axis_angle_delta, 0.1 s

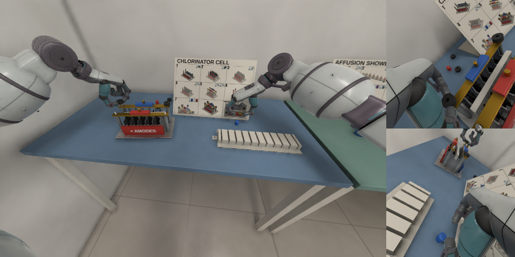R 833 15 56, 1 0 -100, -20 98 0, 19, tips 25 31 133, 25 86 135, 9 54 93. L 624 543 120, 0 0 -100, -100 9 0, 12, tips 25 -35 133, 26 -79 134, 9 -56 78. Camera 255 31 423, 71 28 -65, 37 -93 0

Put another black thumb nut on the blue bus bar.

right position: 0.0 0.0 0.0; thumb: 0.0 0.0 0.0; index: 0.0 0.0 0.0; middle: 0.0 0.0 0.0
left position: 0.2 0.1 0.0; rotation: 0.44 0.90 -0.06 0.1; gripper: 0.0; thumb: 0.1 -0.7 -0.2; index: 0.1 0.8 -0.3; middle: 0.0 0.0 0.0
